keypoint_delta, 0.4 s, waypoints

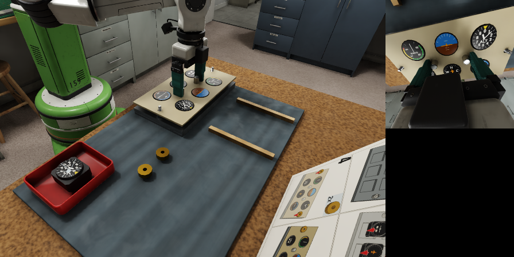R 3 358 601, 0 100 0, -56 0 -83, 94. Camera 421, 2 66 75, 100 -4 0

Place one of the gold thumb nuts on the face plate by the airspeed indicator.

R500478498498500501501500500
